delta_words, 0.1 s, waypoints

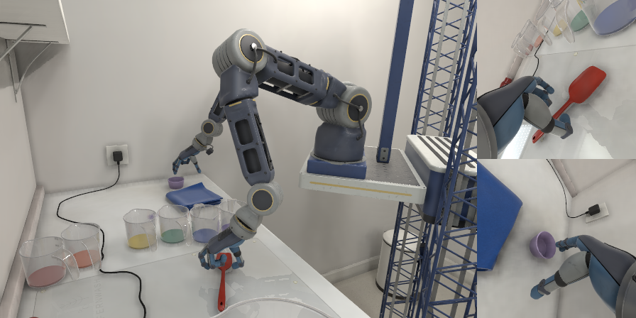R -208 429 1286, -1 99 17, -99 1 -11, 81, tips 13 -11 103, 20 89 104, 5 90 105, -8 34 55. L -28 469 668, 6 100 0, 100 -6 0, 31, tips 12 -11 91, 12 -73 92, 5 -36 62, -9 -34 55. Camera 494, 1 28 96, 100 -2 0

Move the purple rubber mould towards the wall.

R left 33 down 6 near 17 tipaway 0t500500500i500500500m500500500r500500500 L up 26 away 2 tipaway 0 close 2t500500500i500505500m500500500r500500500
